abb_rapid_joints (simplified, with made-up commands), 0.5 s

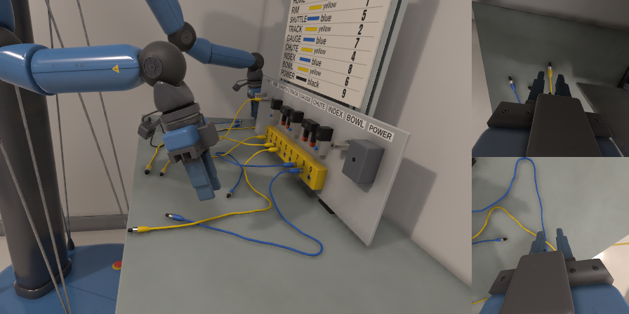R joints -3 -1 101 -1 -75 3, 527 -199 107, 43 0 -91, 0 -100 0, 26. L joints 43 27 58 3 -76 -17, 487 584 64, 15 7 -99, 45 -89 0, 26. Torso joints 789. Base. Camera 652 -641 362, -17 91 -38, 97 23 12
T_ROB_R: MoveAbsJ [-2.7,-0.7,100.7,-1.3,-74.9,3.0], v10, fine, tool0;
T_ROB_R: g_MoveTo 25.7;
T_ROB_L: MoveAbsJ [43.4,27.4,57.8,2.9,-75.9,-17.3], v10, fine, tool0;
T_ROB_L: g_MoveTo 25.7;
Set_torso [789.3];
Set_base [0.0,0.0,0.0];

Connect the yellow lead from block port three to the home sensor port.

T_ROB_L: MoveAbsJ [43.1,27.6,56.6,2.9,-74.7,-17.2], v20, fine, tool0;
